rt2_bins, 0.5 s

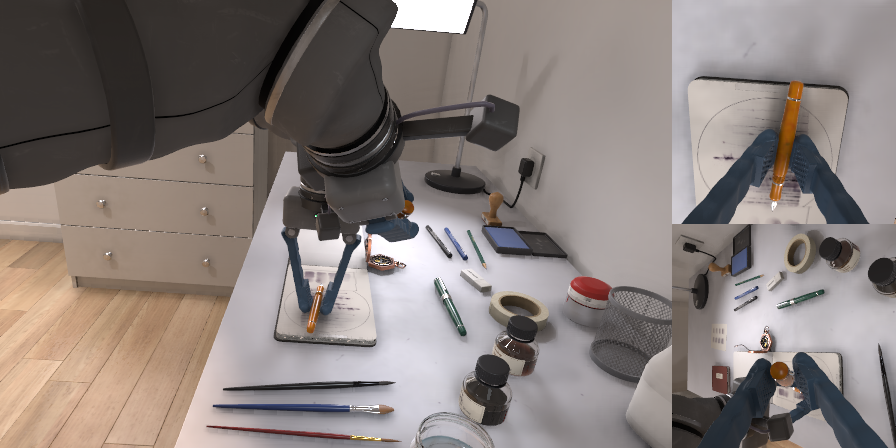R 731 -57 231, 39 68 -62, 11 -71 -70, 17. L 666 92 32, 0 -1 -100, -99 14 0, 12. Camera 636 -484 400, 8 92 -39, 100 -5 8

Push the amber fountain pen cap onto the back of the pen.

0 128 128 128 128 128 128 242 134 118 161 82 137 149 255
